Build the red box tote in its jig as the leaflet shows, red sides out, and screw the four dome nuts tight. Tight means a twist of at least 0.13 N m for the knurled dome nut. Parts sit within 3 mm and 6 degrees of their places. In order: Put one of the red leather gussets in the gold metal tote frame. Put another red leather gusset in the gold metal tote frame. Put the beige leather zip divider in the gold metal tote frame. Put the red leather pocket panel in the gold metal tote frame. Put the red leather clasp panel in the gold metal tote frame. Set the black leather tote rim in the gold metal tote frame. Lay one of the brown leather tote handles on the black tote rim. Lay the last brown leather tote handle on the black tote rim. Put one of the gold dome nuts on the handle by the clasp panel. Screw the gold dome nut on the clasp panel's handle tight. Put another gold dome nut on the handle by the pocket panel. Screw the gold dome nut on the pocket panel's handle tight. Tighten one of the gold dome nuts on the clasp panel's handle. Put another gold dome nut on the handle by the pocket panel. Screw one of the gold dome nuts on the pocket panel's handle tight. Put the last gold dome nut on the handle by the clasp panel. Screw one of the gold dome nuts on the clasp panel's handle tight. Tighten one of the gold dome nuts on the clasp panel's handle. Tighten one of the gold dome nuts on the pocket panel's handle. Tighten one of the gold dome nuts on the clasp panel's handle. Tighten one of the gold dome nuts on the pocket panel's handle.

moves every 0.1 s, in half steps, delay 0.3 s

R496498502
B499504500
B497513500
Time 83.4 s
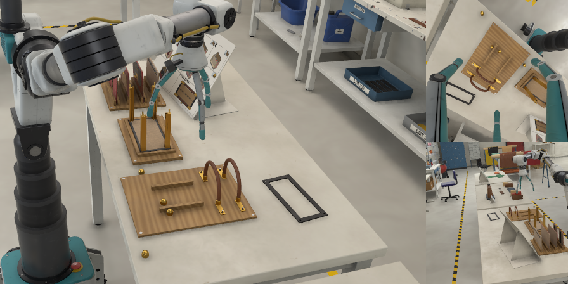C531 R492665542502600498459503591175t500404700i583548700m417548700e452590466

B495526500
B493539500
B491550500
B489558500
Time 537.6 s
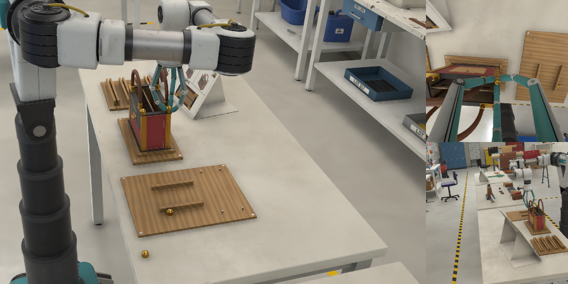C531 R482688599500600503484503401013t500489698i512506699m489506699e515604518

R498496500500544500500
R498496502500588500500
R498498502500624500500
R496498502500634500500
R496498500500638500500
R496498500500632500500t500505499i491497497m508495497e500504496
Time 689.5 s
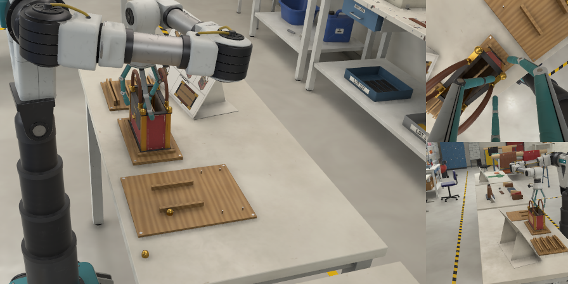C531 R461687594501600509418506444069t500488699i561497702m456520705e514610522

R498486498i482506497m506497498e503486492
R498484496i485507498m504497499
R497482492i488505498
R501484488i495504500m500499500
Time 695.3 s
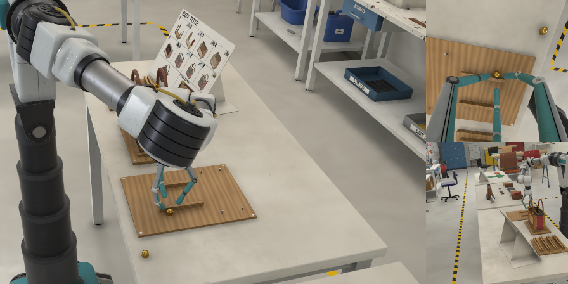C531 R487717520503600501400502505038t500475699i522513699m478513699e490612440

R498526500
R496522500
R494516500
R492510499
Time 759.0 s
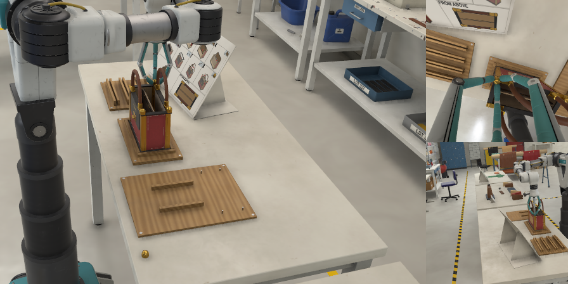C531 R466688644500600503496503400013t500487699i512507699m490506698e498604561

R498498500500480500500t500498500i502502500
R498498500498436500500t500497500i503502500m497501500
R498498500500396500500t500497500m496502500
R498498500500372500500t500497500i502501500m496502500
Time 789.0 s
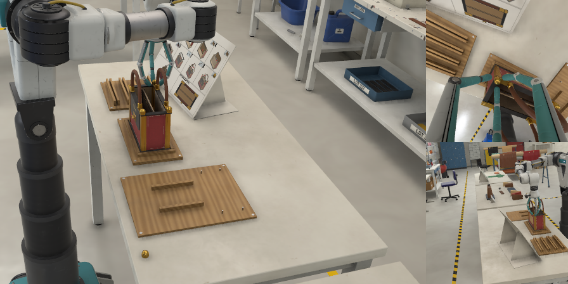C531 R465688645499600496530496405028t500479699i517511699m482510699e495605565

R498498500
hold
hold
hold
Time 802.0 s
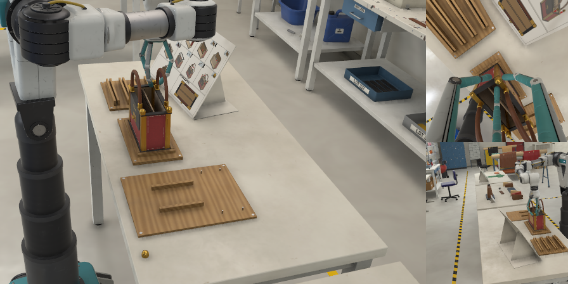C531 R464688645498600495570497428029t500479700i518511700m482510700e495604565

R506500502501530508500
R506500502503532508500
hold
R498498500500510502500
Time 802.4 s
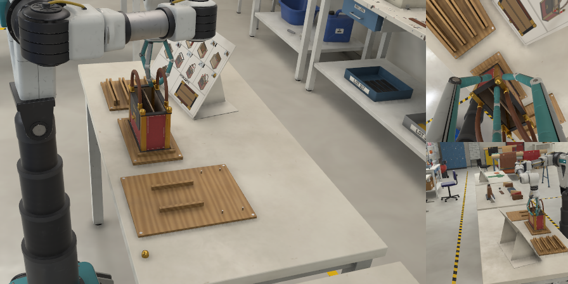C531 R464688645497600495567498426029t500479700i518511700m482510700e495604565

hold
R498498500
hold
hold
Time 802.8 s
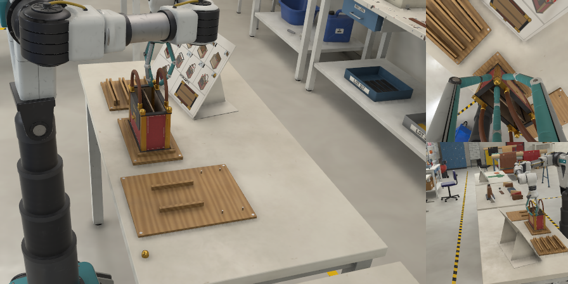C531 R465689645494600496558501418029t500479700i518511700m482510700e496606563

Rt500502500i498499500m502499500
R496498500t500503499i496498499m504498499
R496498500500502498500t500507498i491495497m509495497
Rt500504500i496498500m504498500
Rt500503501i497498501m503498501
R496500500500502500500t500502501i503501501m497502501
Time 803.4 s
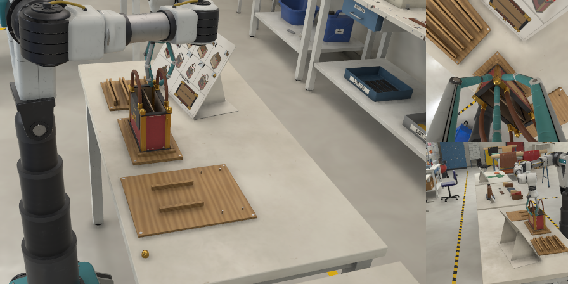C531 R465689645494600496558500418025t500481699i517510700m484509700e496606563

R496500500t500501500i497498499m502499499
R496500500500502500500t500505498i492495497m508496497
R498498500500502500500t500503498i493496497m507496497
Ri495497498m504497499
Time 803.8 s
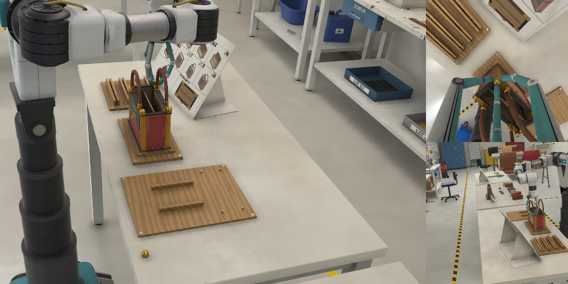C531 R465688645494600496557500418016t500485700i513508700m488507700e496605564

R496498500500502500500t500503499i494496498m505497499
Rt500505499i493496498m506497498
hold
Rm506496497
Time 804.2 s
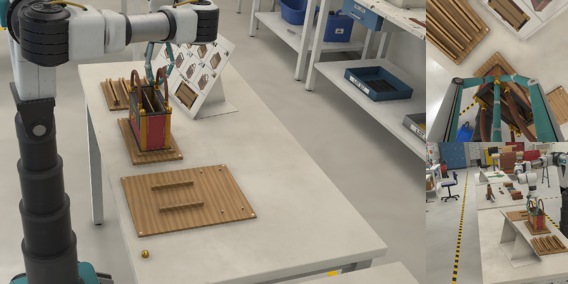C531 R465689645494600496556500417014t500486698i512507699m489506699e496606563

Ri492495497
hold
Rt500508497i487492495m511493496
Rt500513495i481489492m516490493
Ri481488492m517490493
R498498502500502500500
R498498502500512498500
R498498502500528498500
R498498502498542498500
R498498502498552498500t500513495i480487490m518488491
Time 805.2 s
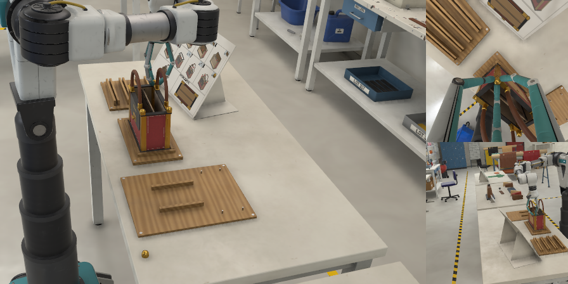C531 R465689645494600496555500417012t500488698i512507699m490506698e496606563

R498498502498556496500t500512496i480489492m515488493
R496498500498556496500i480491492
R496498500498556496500m514486493
R496498500498556496500i479494492m513484493
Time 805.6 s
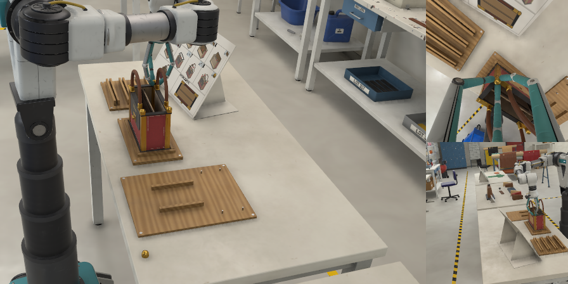C531 R465689645494600497538499408012t500488698i513505699m491507698e496606563

R496498500498546498500t500506498i489497497m506492497
R496498500498530498500t500499500i499501500m499500500
Ri500502500
Rt500498500i500503500m498501500
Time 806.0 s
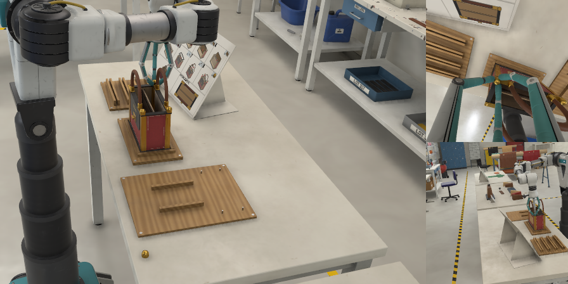C531 R466689644495600497508498400012t500488698i514503699m492508698e496606563

Rt500498500i500503500m498501500
Rt500497500i501503500m497501500
Rt500497500i502503500m497502500
Ri502503499
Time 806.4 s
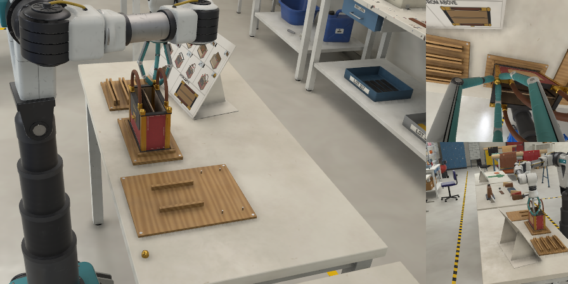C531 R466689644495600497495497400016t500486698i516503699m491509698e496606564

hold
Ri501501500
Rt500499501i500501501m497500501
Rt500498501i500502501m496500501
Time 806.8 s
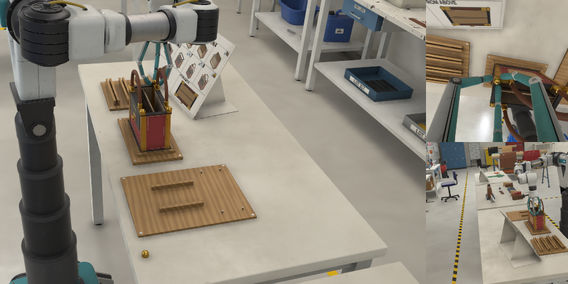C531 R466689644495600497495497400023t500482698i518506699m487511698e496606564

Rm496500501
Ri500502500
Rt500499500
hold
R498498500500494500500
R498498500502462502500
R498498502504426504500
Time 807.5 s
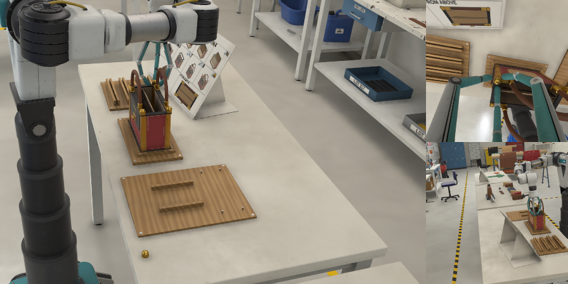C531 R466689644495600497495497400028t500480699i518510699m483511700e496606563

R498498502504396506500
R498498502504390506500m499500500
R498498500502418504500
R498498500502452502500
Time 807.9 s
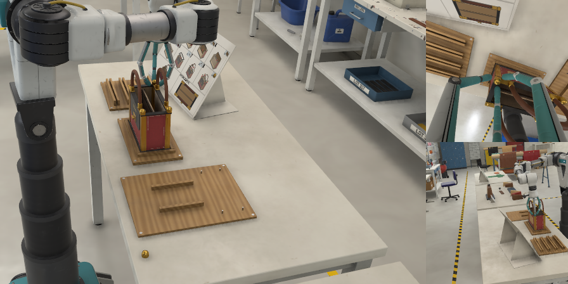C531 R466689644495600497518498402028t500479699i518510699m483511700e496606563

hold
hold
hold
hold
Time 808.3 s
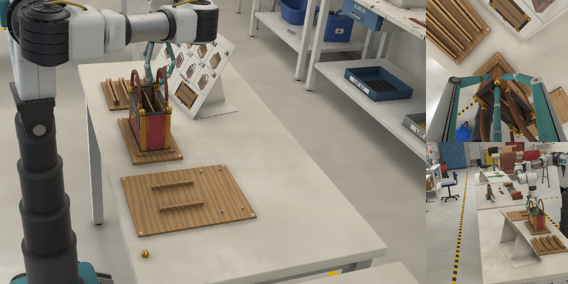C531 R465689645494600496558500419029t500479699i518510699m482511700e496606564

R498498500500502500500m500499500
Rt500504499i494497499m506496498
Rt500502500i498500500m502498500
R496500500500502500500t500504500i496498500m504498500
Rt500503501i497498501m502499501
R496500500500502500500t500504500m504498500
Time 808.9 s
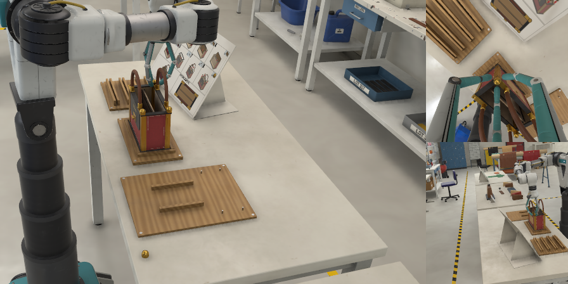C531 R465688645494600496559501419027t500480699i517510699m483510699e496606563

Rt500500501i500499500m500499500
R498498500500502500500t500503499i495497498m504497498
Rt500507497i490494495m509495496
R498498500500502500500t500509496i487493495m512494495
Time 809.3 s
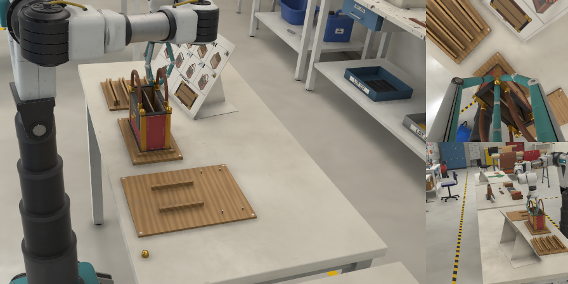C531 R465689645494600496558501418017t500485699i513508700m488507699e496606563

Rt500506498i490495496m509495497
hold
Rt500505499i491494497
hold
Rt500505498
hold
R496498500500504498500t500509496i486492494m514493494
R496498500500510498500t500511496i483490493m516491493
R496498500500512498500
hold
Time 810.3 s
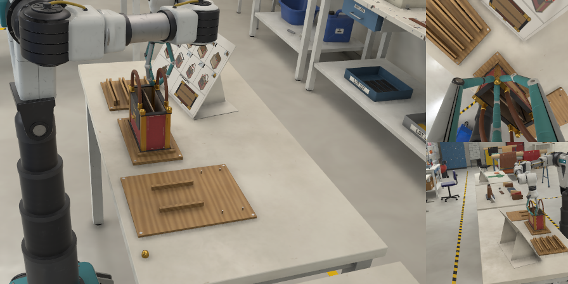C531 R465689645494600497557501418013t500487698i512507699m489506698e496606563

hold
hold
hold
R498498502498506500500
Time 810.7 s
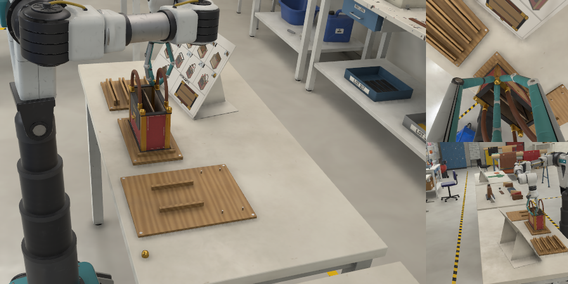C531 R465689645494600497553500415012t500488698i512506699m490506698e496606563

R498498502498510500500
R498498502498510500500
hold
hold
hold
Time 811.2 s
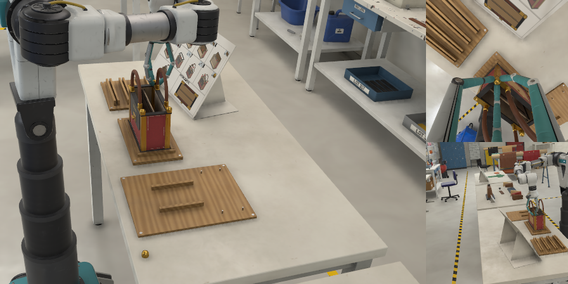C531 R465689645494600496550500414012t500488698i512506699m490506698e496606563

R498498500500506498500t500512496i480490491m517488492
R498498500500512498500t500513496i478490491m518487492
hold
R496498500500508500500m517487492
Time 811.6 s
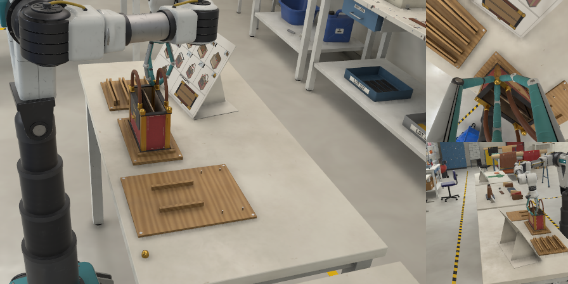C531 R465689645494600496548500412012t500488698i512506699m490506698e496606564

hold
hold
hold
hold
